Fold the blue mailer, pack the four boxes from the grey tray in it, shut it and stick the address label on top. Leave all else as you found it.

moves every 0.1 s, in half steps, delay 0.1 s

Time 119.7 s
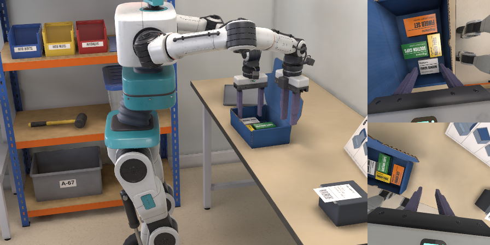C523 R596680664498600501555502417044e547591612 L569700736500600499403500474074e532623801

R529486515501438503500 L488424553484500499500
R527486515502438501500 L480444577475498498488
R526484517501436503500 L477456591471498499500
R528484517501438503500e515508538 L486460592470500501493
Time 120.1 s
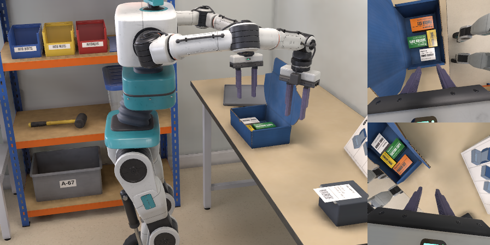C523 R602677667495600500588505452044e550594618 L565686751502598483404497473051e517618821

R528486517501438503500e514504542 L510466587471500499500
R528486517501436503500e511504543 L538472579471498499500
R528488517503436503500 L568482563477498499500
R526488517503440503500 L587490549482500498500
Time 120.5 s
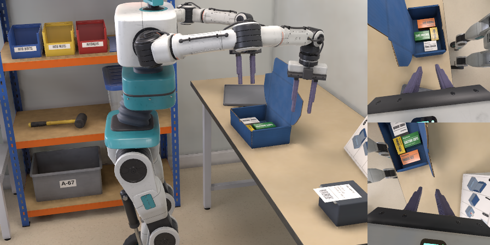C523 R607674671493600499599507492044e552595626 L570680767503593464404493473045e504618830

R521490513502452501500 L577494535487500500500
R516494509500464500500 L553494525492500499500
R509496505500480500500 L527496513e513492492
R502498501 Le503494499
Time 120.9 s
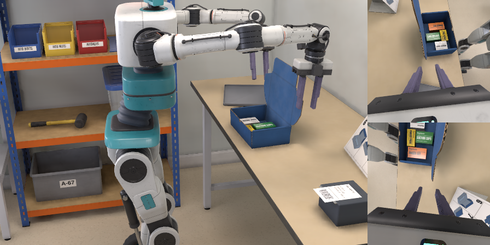C523 R612672673491600498596509525044e554598634 L584678774503589455404490475045e510619826

hold
hold
R502514521500498500500 L505514485500498500500
R499526542500494500500 L510524468
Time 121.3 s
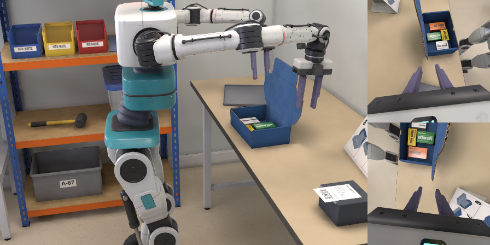C523 R612672673492600498596509526044e554598634 L585678774504590456404491474045e511619826

R494522551 L511520457500498500500
R489506549 L512506456
R487500542e500494525 L510500463
R490502531500498500460 L507500473500500500460
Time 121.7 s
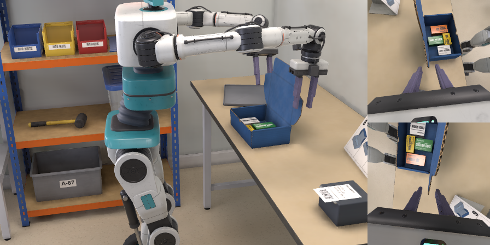C523 R610675684492600498595509528044e555601641 L587682764504589456404491473045e514621823

R497500516500498500460 L504500487500500500460
R498500506500500500460 L502500494500500500460
R500500500
R500500500500500500468 L500500500500500500460
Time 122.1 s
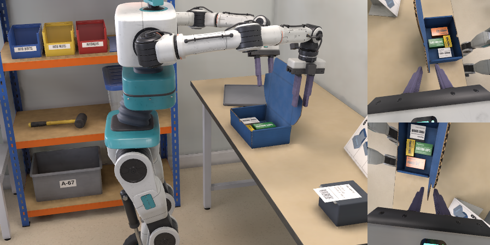C523 R609676687492600497595509529021e555600644 L588682762504590456404491473032e516621821

L499500502500500500479
R500500500
hold
hold
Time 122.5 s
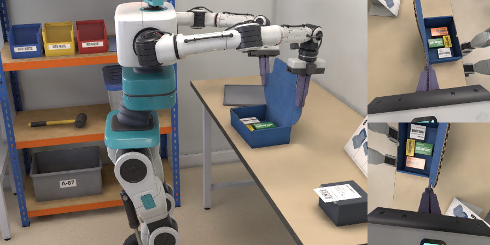C523 R609676687492600497595509529002e555600644 L588682762504590456404491473002e516621821

hold
R500500500501504498500 L500500500500496500500
R494500498499524497500 L496500499501480498500
R489500496499544497500 L493502496503462499500
R485502495497552497500 L492502493503456497500e471490524
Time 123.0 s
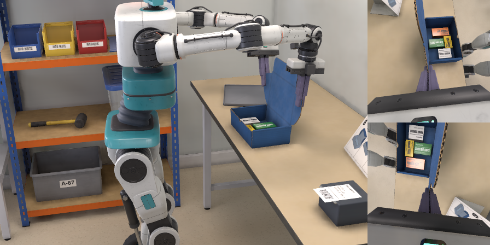C523 R609676687492600497597508521002e555599643 L587682762507590456406491467002e515621822

R486502498497554497500 L490502491503456499500e474486521
R487502500499552497500 L495504490503456497500
R489504501499550496500 L495504488503456497500
R489504503499548496500e496484486 L497504489503456497500
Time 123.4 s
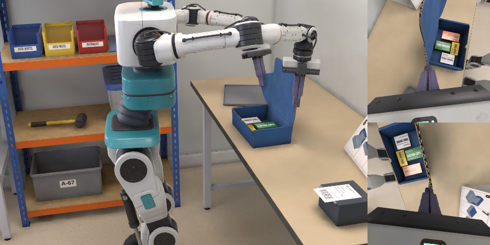C523 R605675687495600498598504478002e554596636 L585681760524591465424495435002e509618827

R488504505499548496500e497484491 L498504487503458497500
R489504507499550496500e497488491 L500506487501458496500
R491504508501550496500e496486492 L502506486501458496500
R491504510501548496500 L505506485501458496500
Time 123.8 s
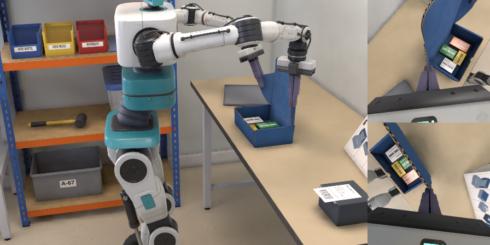C523 R602675688499600499583500445002e553592634 L585682757537590477449499414002e510618827

R493504510502548494500 L505508483502458494500
R494506513502550492500 L505510483501460492500
R494506513505550491500 L505510483501460492500
R493506515505548491500 L507510483499460491500
